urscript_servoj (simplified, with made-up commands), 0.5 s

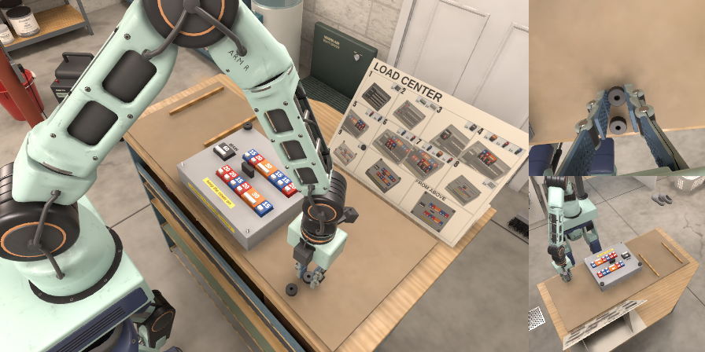R joints 18 41 -16 118 26 25 -63, 383 -223 34, -1 0 -100, 13 -99 0, 23. Torso joints 426. Base. Camera 80 -432 774, 43 50 -75, 75 -66 -1
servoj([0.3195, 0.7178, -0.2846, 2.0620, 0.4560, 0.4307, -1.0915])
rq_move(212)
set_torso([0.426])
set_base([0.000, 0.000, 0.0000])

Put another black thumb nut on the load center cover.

servoj([0.2523, 0.5675, -0.3669, 2.0778, 0.3685, 0.5634, -1.0359])
rq_move(231)
